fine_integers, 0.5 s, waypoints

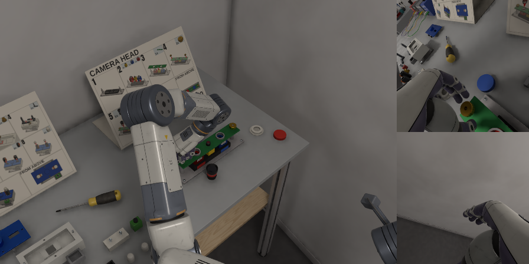R 519 42 274, 0 0 -100, 100 0 0, 96, tips 15 -12 123, 21 106 124, 4 106 125, -13 107 122, -28 104 102. L 195 639 82, 0 1 -100, 100 6 0, 36, tips 15 -21 125, 24 -72 126, 6 -71 125, -10 -40 66, -21 -39 59. Base. Camera -17 -206 1097, 21 67 -72, 95 -30 0
51923,4203,27429,-22220,-22201,3,9600,1496,-1195,12309,2111,10564,12424,395,10617,12530,-1254,10667,12163,-2810,10437,10222,19496,63902,8248,-21529,-22826,-56,3560,1527,-2078,12453,2361,-7179,12561,624,-7097,12530,-995,-4037,6626,-2121,-3893,5907,0,0,0

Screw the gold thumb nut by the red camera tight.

51919,4206,27429,-22220,-22201,4,9600,1493,-1192,12310,2112,10562,12425,393,10616,12531,-1256,10666,12164,-2811,10436,10223,19484,63902,8255,-21753,-22663,68,2251,1529,-2775,12456,2360,-6369,12565,623,-6481,12533,-1003,-3967,6640,-2094,-3894,5907,-9,-7,4
